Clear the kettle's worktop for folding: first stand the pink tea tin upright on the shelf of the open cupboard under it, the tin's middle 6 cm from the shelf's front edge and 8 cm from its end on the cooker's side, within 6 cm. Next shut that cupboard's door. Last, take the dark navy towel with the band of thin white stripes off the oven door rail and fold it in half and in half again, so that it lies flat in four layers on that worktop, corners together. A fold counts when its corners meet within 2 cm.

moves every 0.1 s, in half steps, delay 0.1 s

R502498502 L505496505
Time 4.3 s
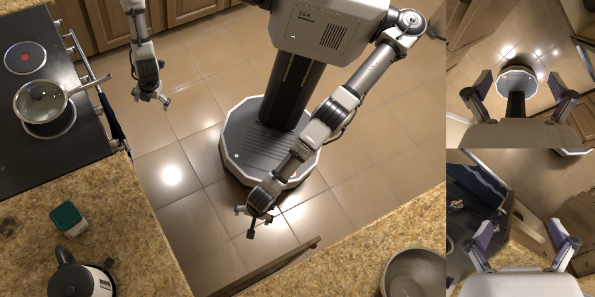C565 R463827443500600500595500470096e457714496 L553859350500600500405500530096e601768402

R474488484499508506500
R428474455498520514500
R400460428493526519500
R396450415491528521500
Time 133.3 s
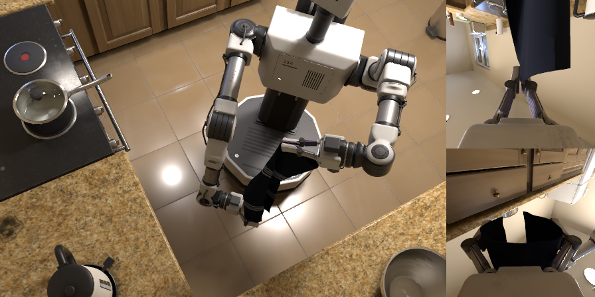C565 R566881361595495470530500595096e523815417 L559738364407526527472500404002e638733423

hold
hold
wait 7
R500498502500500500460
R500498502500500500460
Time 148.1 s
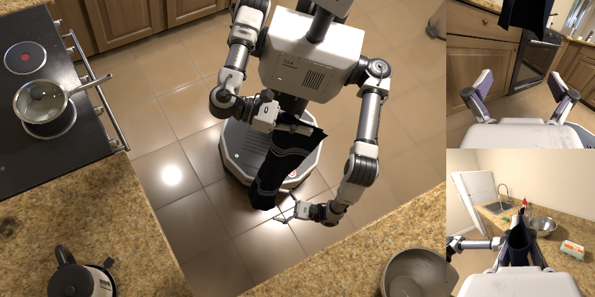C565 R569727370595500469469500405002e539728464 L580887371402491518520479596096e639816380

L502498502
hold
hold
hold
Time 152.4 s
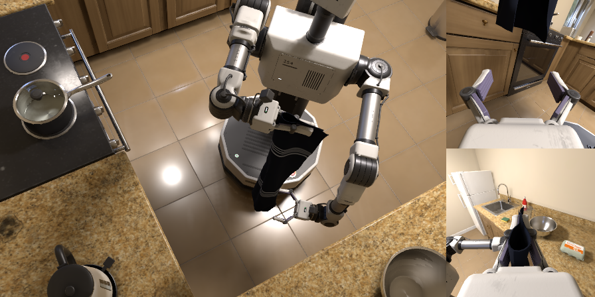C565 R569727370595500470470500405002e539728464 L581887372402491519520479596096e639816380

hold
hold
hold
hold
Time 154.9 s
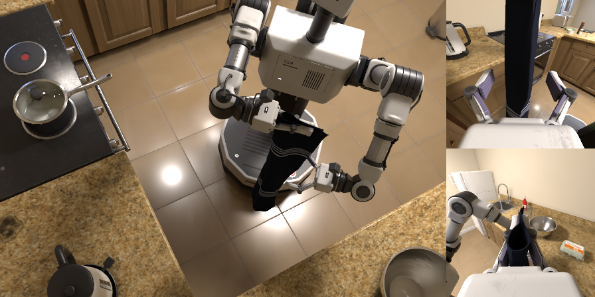C565 R569727370595500470470500405002e539728463 L572789370405511530530500595092e643737415

L476398509500500502495
L474398510
L476400511500500502474
L480414509
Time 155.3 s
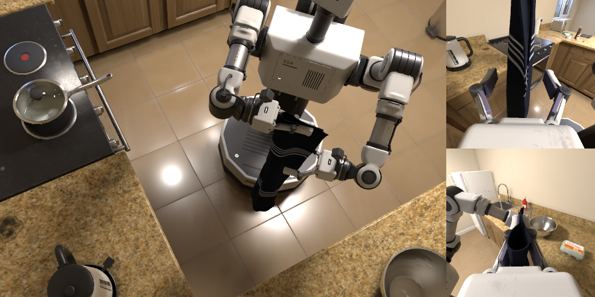C565 R569727370595500470470500405002e539728463 L568771371405511530531500595082e641731424

L485430508500500502460
L491446505502500502467
L493458503
L497476504
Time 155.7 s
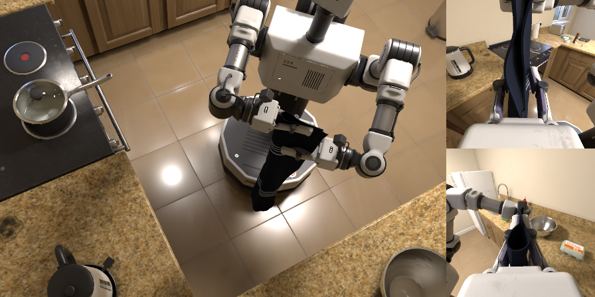C565 R569727370595500469469500405002e539728463 L564753372405511531531500595021e640729429

hold
hold
hold
hold
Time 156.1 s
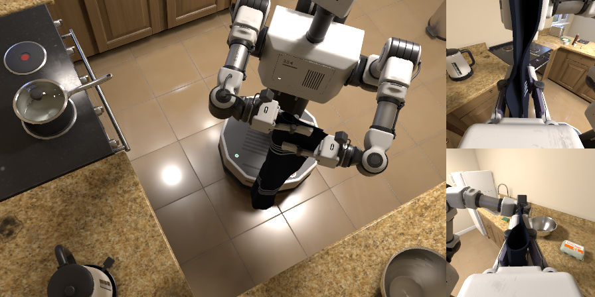C565 R569727370595500470470500405002e539728463 L563750372405510531531500595022e640729430

hold
hold
hold
hold
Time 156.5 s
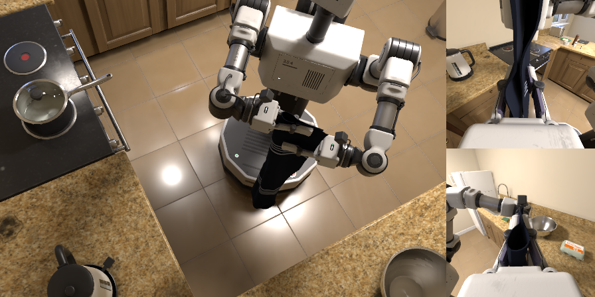C565 R569727370595500470470500405002e539728463 L563750372405510531531500595022e640729429

hold
hold
hold
hold
hold
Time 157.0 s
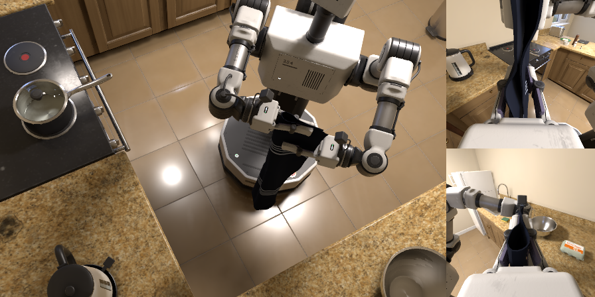C565 R569727370595500470470500405002e539728463 L563750372405510531531500595022e640729429

hold
hold
hold
hold
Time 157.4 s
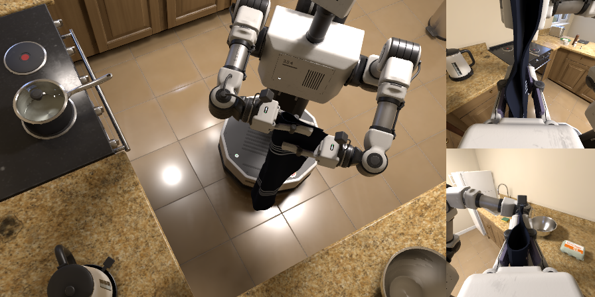C565 R569727370595500470470500405002e539728463 L563750372405510531531500595022e640729429

hold
hold
hold
hold
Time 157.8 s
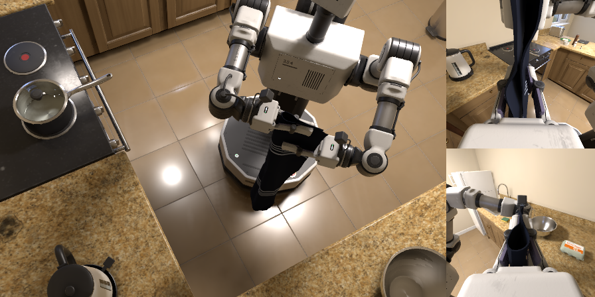C565 R569727370595500470470500405002e539728463 L563750372405510531531500595022e640729429

hold
hold
hold
hold
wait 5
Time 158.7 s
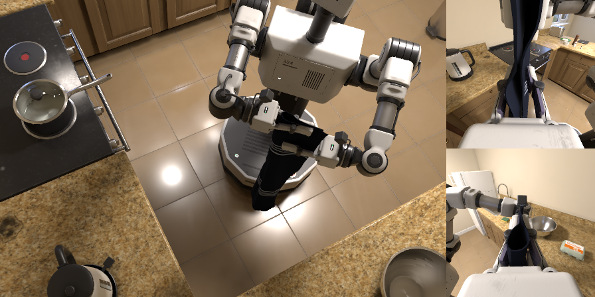C565 R569727370595500470470500405002e539728463 L563750372405510531531500595022e640729429

hold
hold
hold
hold
